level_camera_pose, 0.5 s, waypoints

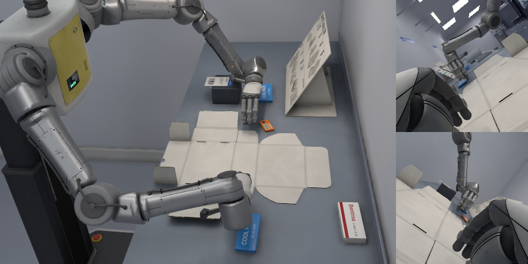R 41 946 1054, 7 86 51, 13 -52 85, 20, tips 16 32 134, 25 69 135, 6 69 135, -11 69 131. L 106 943 1452, -9 85 -52, 14 52 84, 20, tips 16 -33 135, 25 -68 135, 6 -69 136, -11 -69 131. Base. Camera 988, -5 56 83, 100 8 0
R510736513507586551513448585020t500500500i500500500m500500500r500500500 L527736613491585448514552584020t500500500i500500500m500500500r500500500 B500500500

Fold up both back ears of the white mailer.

R510737513508586550513449585020 L526737613492586449514552584020t500499499
